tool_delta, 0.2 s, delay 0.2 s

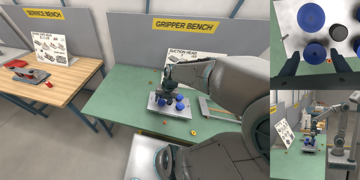R 171 468 320, 0 100 0, 97 0 -25, 64. Base. Head 14 49. Camera 589, 0 75 66, 100 0 0

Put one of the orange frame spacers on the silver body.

R549480469500504504500 B500500500 E499500
